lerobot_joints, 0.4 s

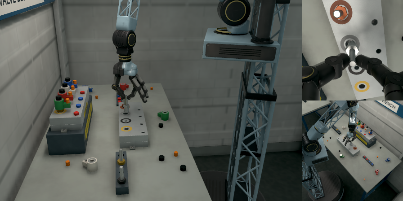R joints -7 47 19 124 -51 17 -112, 528 209 158, -1 1 -100, -100 -4 1, 7, tips 0 -16 175, 30 95 176, 0 14 177, -30 99 175. Torso joints 768. Base. Camera 123 1445 684, 20 -90 -39, -97 -23 1
{"j1.pos": -7.4, "j2.pos": 47.1, "j3.pos": 18.7, "j4.pos": 124.0, "j5.pos": -51.0, "j6.pos": 16.9, "j7.pos": -112.2, "grip.pos": 5, "thumb_x.pos": 0.0, "thumb_y.pos": -16.4, "thumb_z.pos": 175.1, "index_x.pos": 30.3, "index_y.pos": 94.8, "index_z.pos": 176.1, "middle_x.pos": 0.0, "middle_y.pos": 14.0, "middle_z.pos": 177.2, "ring_x.pos": -30.3, "ring_y.pos": 99.1, "ring_z.pos": 175.1, "t1.pos": 767.5, "forward.pos": 0.0, "left.pos": 0.0, "turn_left.pos": 0.0}

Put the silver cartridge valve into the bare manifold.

{"j1.pos": -7.4, "j2.pos": 47.2, "j3.pos": 18.8, "j4.pos": 123.6, "j5.pos": -50.9, "j6.pos": 17.1, "j7.pos": -112.2, "grip.pos": 0, "thumb_x.pos": 0.0, "thumb_y.pos": -4.3, "thumb_z.pos": 169.9, "index_x.pos": 30.3, "index_y.pos": 94.7, "index_z.pos": 176.1, "middle_x.pos": 0.0, "middle_y.pos": -5.9, "middle_z.pos": 167.9, "ring_x.pos": -30.3, "ring_y.pos": 99.0, "ring_z.pos": 175.2, "t1.pos": 767.6, "forward.pos": 0.1, "left.pos": 0.0, "turn_left.pos": 0.0}
